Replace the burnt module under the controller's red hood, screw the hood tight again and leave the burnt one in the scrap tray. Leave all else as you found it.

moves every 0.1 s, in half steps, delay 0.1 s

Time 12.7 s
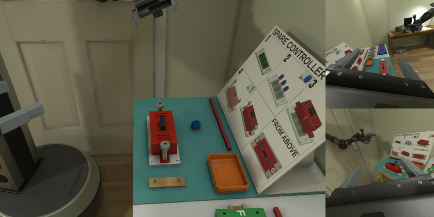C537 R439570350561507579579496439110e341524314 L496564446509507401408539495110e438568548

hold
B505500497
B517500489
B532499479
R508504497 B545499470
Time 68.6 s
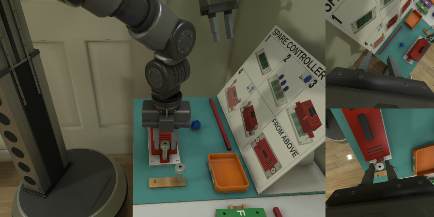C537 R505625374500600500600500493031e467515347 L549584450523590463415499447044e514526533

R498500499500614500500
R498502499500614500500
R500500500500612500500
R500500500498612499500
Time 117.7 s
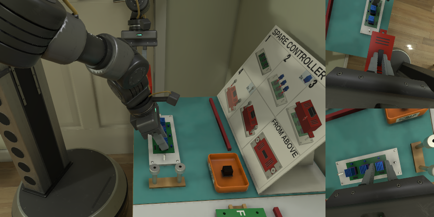C537 R504633385541591503508500400030e454530336 L484609441503590456400499491013e505546529

R477450498499498502500e500462480
R476434495494488508500e512442483
R477436494490476517500e522434495
R481448480487470523500
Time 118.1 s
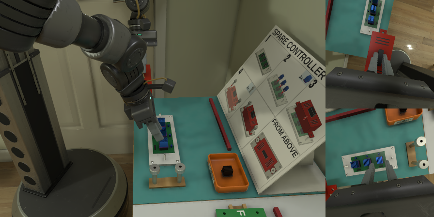C537 R500622384537593503515498401030e454523333 L484609441503590457400500491013e505546529

R487464466487470523503 L505498494
R494484447489470524500 L516496461
R496502432491470524506 L529492423
R500514423494470523500 L537490405
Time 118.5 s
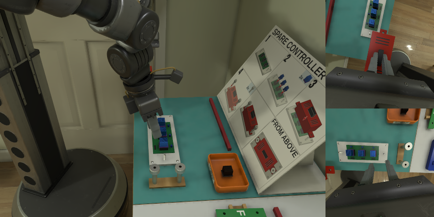C537 R498616376521598502537494407036e457512332 L486609436503590456400499491013e505546526

R504516420494468522500 L538490403
R503516422494468522500 L538490407
R504512429495470520500e504506506 L537490409
R500506456498482514500e502510505 L537490409
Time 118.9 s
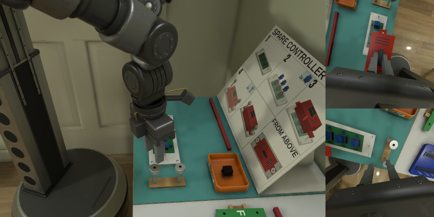C537 R498620359504600501558498419036e457510332 L494607415503590457400499492013e507543508

R499502484499494506503 L537494409
L531512422
R500500500 L524534443
L513544471
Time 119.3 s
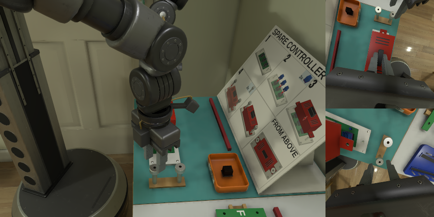C537 R498620355500600500562501422039e457511332 L501608398503590457400499492013e505539490

L504540491
L499524502
hold
L499500502
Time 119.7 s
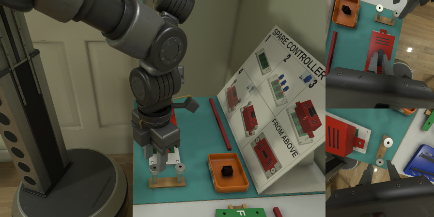C537 R498620355500600500562500422039e457511332 L503615395503590456400499491013e502542486

hold
hold
hold
L499512502
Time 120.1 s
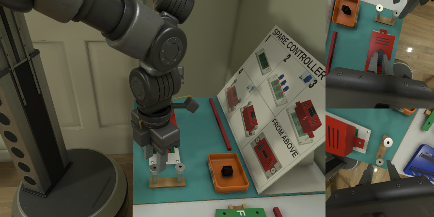C537 R498620355500600500562500422039e457511332 L502615395503590457400499491013e502542487

L500526500
L500530500
L500528500
L499526502
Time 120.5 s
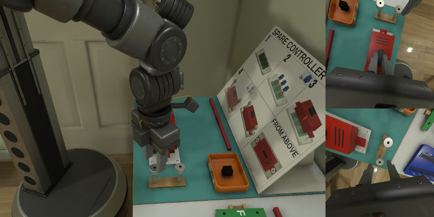C537 R498620355500600500562500422039e457511332 L503620395503590457400499491013e501544486

L499524502
L499516502
hold
hold
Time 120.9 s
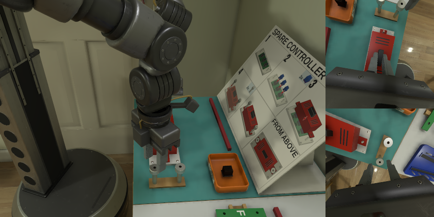C537 R498620355500600500562500422039e457511332 L502624395504590456400500491013e499546486

L500502500500500500500
L500502500500500500520
hold
hold
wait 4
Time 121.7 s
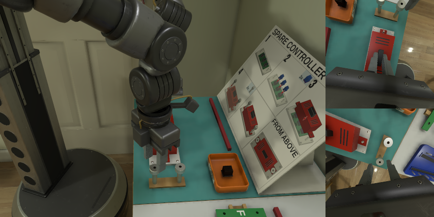C537 R498620355500600500562500422039e457511332 L502624395504590456400500491015e499546486

hold
hold
hold
R500514500500486500497 L499478513
R500526500498474499495 L500452524
